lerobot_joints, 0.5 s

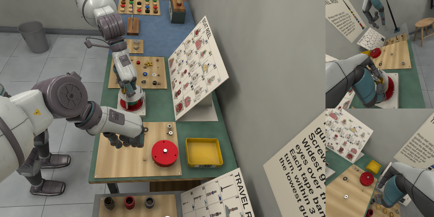R joints 88 70 -99 122 41 -58 69, 603 -305 189, 1 0 -100, 100 -1 1, 11, tips 21 36 153, 23 80 155, 9 54 92. L joints 61 40 -75 108 55 -52 9, 586 -3 88, 0 0 -100, -53 85 0, 11, tips 25 -36 133, 26 -79 135, 9 -55 79. Torso joints 559. Base. Camera 643 -603 728, 11 62 -78, 99 -7 8
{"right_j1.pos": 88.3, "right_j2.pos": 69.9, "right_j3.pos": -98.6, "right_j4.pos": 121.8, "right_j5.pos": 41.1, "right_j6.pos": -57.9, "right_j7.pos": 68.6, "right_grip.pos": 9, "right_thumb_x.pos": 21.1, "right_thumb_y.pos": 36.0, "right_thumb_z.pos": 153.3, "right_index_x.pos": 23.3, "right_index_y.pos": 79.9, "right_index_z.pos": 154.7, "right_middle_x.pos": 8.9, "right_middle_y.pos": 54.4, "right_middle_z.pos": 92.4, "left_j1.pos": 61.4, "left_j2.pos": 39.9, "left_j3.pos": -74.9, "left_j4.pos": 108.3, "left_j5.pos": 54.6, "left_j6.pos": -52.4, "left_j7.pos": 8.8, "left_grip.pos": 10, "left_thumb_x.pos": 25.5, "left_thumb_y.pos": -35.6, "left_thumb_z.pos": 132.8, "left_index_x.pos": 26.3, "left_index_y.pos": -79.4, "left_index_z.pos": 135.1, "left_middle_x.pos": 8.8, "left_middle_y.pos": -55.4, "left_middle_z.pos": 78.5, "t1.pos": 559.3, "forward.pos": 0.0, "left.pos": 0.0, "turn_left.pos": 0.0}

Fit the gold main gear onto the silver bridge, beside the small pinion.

{"right_j1.pos": 88.3, "right_j2.pos": 69.8, "right_j3.pos": -98.7, "right_j4.pos": 121.8, "right_j5.pos": 41.1, "right_j6.pos": -57.9, "right_j7.pos": 68.6, "right_grip.pos": 9, "right_thumb_x.pos": 21.1, "right_thumb_y.pos": 36.0, "right_thumb_z.pos": 153.1, "right_index_x.pos": 23.1, "right_index_y.pos": 80.1, "right_index_z.pos": 154.7, "right_middle_x.pos": 8.8, "right_middle_y.pos": 54.6, "right_middle_z.pos": 92.3, "left_j1.pos": 61.3, "left_j2.pos": 39.9, "left_j3.pos": -74.9, "left_j4.pos": 108.4, "left_j5.pos": 54.6, "left_j6.pos": -52.4, "left_j7.pos": 8.8, "left_grip.pos": 11, "left_thumb_x.pos": 25.4, "left_thumb_y.pos": -34.6, "left_thumb_z.pos": 132.9, "left_index_x.pos": 26.2, "left_index_y.pos": -80.4, "left_index_z.pos": 135.2, "left_middle_x.pos": 8.8, "left_middle_y.pos": -55.1, "left_middle_z.pos": 78.7, "t1.pos": 559.3, "forward.pos": 0.0, "left.pos": 0.0, "turn_left.pos": 0.0}
